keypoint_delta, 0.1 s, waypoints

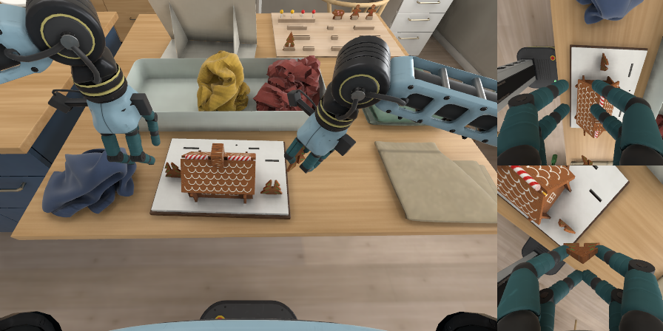R 120 394 288, -11 99 10, 76 2 65, 28, tips 19 -20 131, 19 25 131, -19 9 129, -19 -3 129. L -200 341 274, 0 100 0, 0 0 100, 28, tips 19 22 131, 19 -22 131, -19 -22 131, -19 22 131. Base. Head 0 55. Camera 580, 0 82 57, 100 0 0

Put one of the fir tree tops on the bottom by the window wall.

R489514507509499493464498490t500507498i500486496m500491496r500508496 L499500500501500494500500503t500501501i500500500m500501500r500500500 B500500500 E496500
